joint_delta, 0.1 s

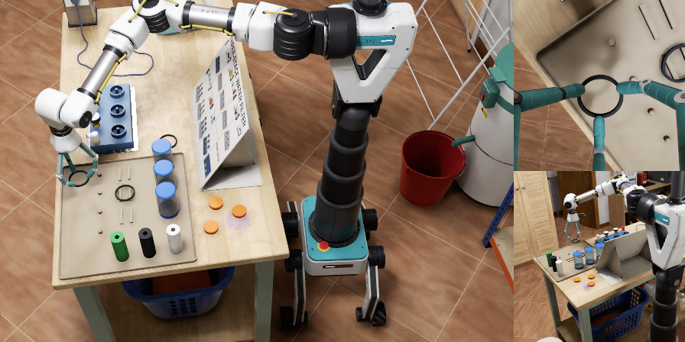R joints 87 113 -106 83 93 -71 -65, 145 -834 935, 0 0 -100, 82 57 0, 45, tips 0 -27 199, 27 15 199, -26 14 199. Torso joints 453. Base. Camera 1321 -377 2414, -62 4 -78, 5 100 1

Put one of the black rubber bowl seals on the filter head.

R474628541626485481498485t500509498i488494497m512493497 B500500500
